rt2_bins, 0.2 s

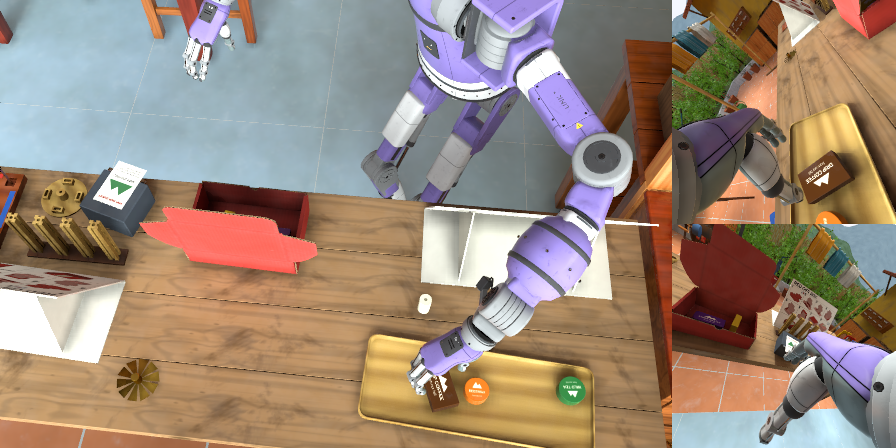R 430 -294 1007, 9 3 -100, 94 33 9, 96, tips 15 -12 123, 21 104 125, 4 106 125, -12 106 121. L 493 544 908, 6 19 -98, -91 41 2, 72, tips 15 -3 125, 21 -90 126, 4 -90 125, -12 -90 122. Base. Camera 855 716 2142, -29 -39 -88, -78 62 -2

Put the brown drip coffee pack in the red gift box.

0 128 128 128 128 128 128 0 128 128 128 128 128 128 128 128 128 128 128 128 126 135 107 127 124 130 64 128 128 128 128 128 128 128 128 128 128 128 128 128 128 128
